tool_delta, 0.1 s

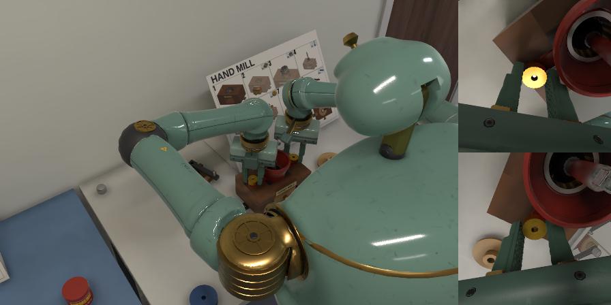R 158 832 859, 0 100 0, -97 0 23, 26. L 43 833 780, -1 100 -1, 97 1 -23, 26. Base. Camera 1731, -2 69 73, 100 2 0

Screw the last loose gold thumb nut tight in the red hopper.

R500501501500500546493 L500500501500500546495 B500500500
